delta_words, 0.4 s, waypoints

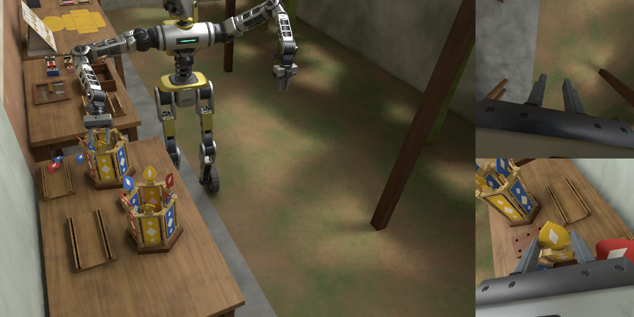R -534 981 1267, 17 65 -74, -98 0 -22, 53. L 271 894 1663, 1 100 -1, 91 0 41, 30. Base. Camera 1233, 3 63 77, 100 -5 0

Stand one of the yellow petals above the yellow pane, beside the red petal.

R down 1 tipaway 0 open 11
